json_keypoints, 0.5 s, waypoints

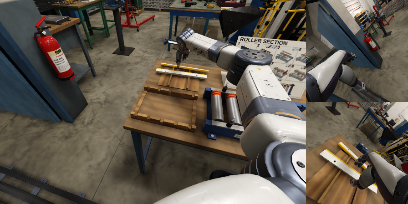R 720 -524 107, 0 1 -100, 79 -61 -1, 49, tips 15 15 124, 24 79 126, 6 79 126, -10 40 66, -22 39 59. L 440 395 373, 42 0 -91, -91 0 -42, 96, tips 15 12 123, 21 -106 124, 4 -106 125, -13 -107 122, -28 -104 102. Base. Camera 120 -37 547, 61 -31 -72, -45 -89 0
{"right": {"points": [720.5, -524.8, 226.5, 692.9, -502.8, 106.8, 747.4, -545.0, 106.3], "thumb": [14.9, 15.0, 124.4], "index": [23.7, 78.6, 125.7], "middle": [6.1, 79.2, 125.7], "ring": [-9.9, 40.3, 65.8], "little": [-21.7, 38.9, 59.2]}, "left": {"points": [389.6, 395.3, 481.4, 387.6, 395.3, 348.2, 492.8, 395.2, 397.1], "thumb": [15.0, 12.0, 123.1], "index": [21.1, -105.7, 124.2], "middle": [4.0, -106.2, 125.3], "ring": [-12.6, -106.9, 121.5], "little": [-28.2, -104.4, 102.2]}, "base": [0.0, 0.0, 0.000]}

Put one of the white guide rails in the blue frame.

{"right": {"points": [722.2, -559.1, 165.0, 696.2, -536.0, 45.0, 748.0, -582.1, 45.0], "thumb": [14.6, 15.3, 124.4], "index": [23.7, 78.8, 125.7], "middle": [6.0, 78.5, 125.7], "ring": [-9.9, 40.3, 65.6], "little": [-21.5, 38.9, 59.2]}, "left": {"points": [390.5, 395.5, 482.8, 388.7, 395.4, 349.6, 493.8, 395.2, 398.6]}}
